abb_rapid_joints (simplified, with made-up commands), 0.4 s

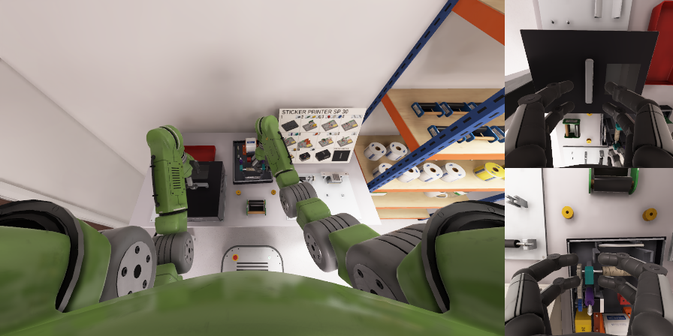R joints -16 23 17 59 127 143 47, 519 -58 86, -21 -1 -98, -6 100 0, 25, tips 19 -21 130, 18 20 131, -18 20 130, -18 -20 131. L joints 10 -38 82 69 119 149 -70, 413 254 188, 0 0 -100, 100 0 0, 46, tips 18 31 147, 18 -31 146, -18 -31 147, -18 31 146. Torso joints 845. Base. Head 0 60. Camera 100 1 824, 50 0 -87, 0 -100 0
T_ROB_R: MoveAbsJ [-16.1,23.0,17.4,58.6,126.6,143.2,47.0], v10, fine, tool0;
T_ROB_R: g_MoveTo 24.9;
T_ROB_R: Set_thumb [18.7,-20.8,130.4];
T_ROB_R: Set_index [18.4,20.2,130.7];
T_ROB_R: Set_middle [-18.4,20.5,130.2];
T_ROB_R: Set_ring [-18.4,-20.3,130.6];
T_ROB_L: MoveAbsJ [9.7,-37.9,82.5,68.6,119.1,148.9,-70.4], v10, fine, tool0;
T_ROB_L: g_MoveTo 45.7;
T_ROB_L: Set_thumb [18.5,30.7,146.6];
T_ROB_L: Set_index [18.4,-31.0,146.3];
T_ROB_L: Set_middle [-18.4,-31.0,146.8];
T_ROB_L: Set_ring [-18.4,30.9,146.4];
Set_torso [844.7];
Set_base [0.0,0.0,0.0];
Set_head [0.1,60.0];

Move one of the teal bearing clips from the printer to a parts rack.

T_ROB_R: MoveAbsJ [-16.4,22.7,15.3,59.5,128.8,139.6,50.2], v40, fine, tool0;
T_ROB_R: g_MoveTo 24.4;
T_ROB_R: Set_index [18.4,20.2,130.0];
T_ROB_R: Set_middle [-18.4,20.7,130.2];
T_ROB_R: Set_ring [-18.4,-20.3,130.3];
T_ROB_L: g_MoveTo 46.5;
T_ROB_L: Set_thumb [18.5,30.9,146.6];
T_ROB_L: Set_index [18.4,-31.9,146.0];
T_ROB_L: Set_middle [-18.4,-31.7,146.5];
T_ROB_L: Set_ring [-18.4,31.2,146.1];
Set_base [-0.1,0.1,0.0];
